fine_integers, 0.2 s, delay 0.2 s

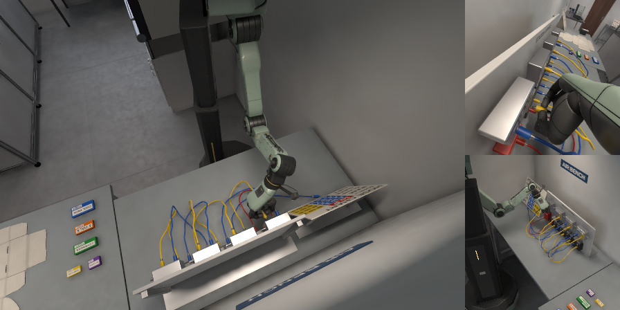R 89 -639 1046, 22 -27 -94, -96 -25 -16, 0, tips 23 44 128, 25 69 131, 8 54 76, -13 52 67. Base. Camera -51 -854 1968, 4 48 -87, 99 -10 -1
8942,-63947,104597,23668,-18835,5339,0,2264,4386,12828,2458,6870,13069,836,5353,7605,-1341,5228,6685,0,0,0

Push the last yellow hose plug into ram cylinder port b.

9317,-65202,104609,23637,-18824,5339,0,2519,6491,11590,2850,4887,11783,835,5346,7631,-1338,5159,6718,7,1,-3
